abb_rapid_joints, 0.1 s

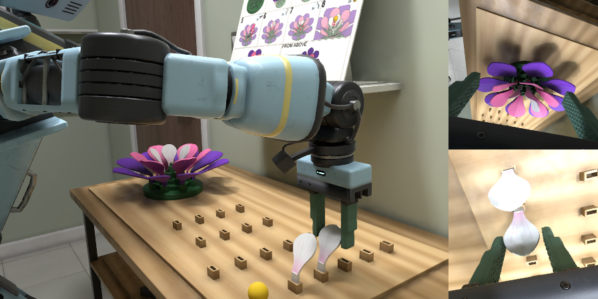R joints 133 81 -113 83 93 -79 2, 460 -597 80, 3 0 -100, 0 100 0, 49. L joints 106 64 -59 127 108 -85 -21, 401 203 225, 2 -44 -90, 100 8 -2, 110. Torso joints 379. Base. Camera 4 -1014 351, 52 83 -21, 84 -53 -4
T_ROB_R: MoveAbsJ [132.7,80.8,-113.4,83.3,93.1,-78.7,1.6], vmax, fine, tool0;
T_ROB_R: g_MoveTo 49.3;
T_ROB_L: MoveAbsJ [106.3,63.8,-58.9,126.9,108.1,-84.9,-20.9], vmax, fine, tool0;
T_ROB_L: g_MoveTo 110.0;
Set_torso [379.5];
Set_base [0.0,0.0,0.0];

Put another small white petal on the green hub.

T_ROB_R: g_MoveTo 9.3;
Set_base [-0.1,-0.1,0.0];
